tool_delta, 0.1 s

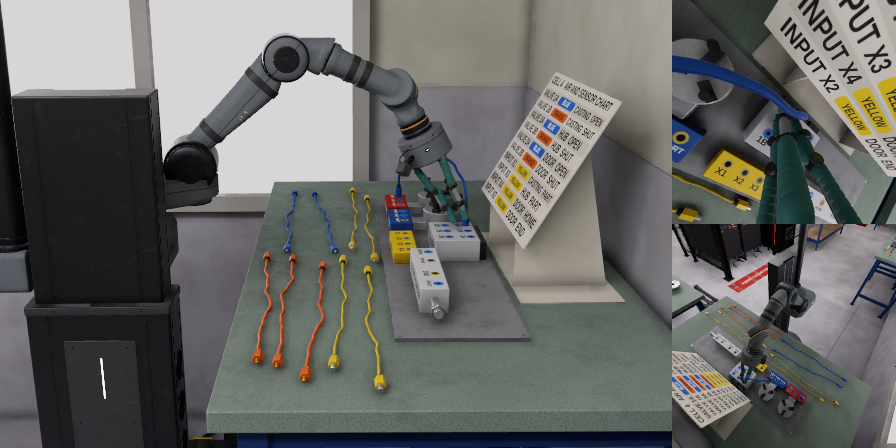R 260 503 1717, 46 89 0, 89 -46 -1, 18. Base. Camera 1444, 0 29 96, 100 1 0

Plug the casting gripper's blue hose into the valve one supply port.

R500500500500500500510 B500500500
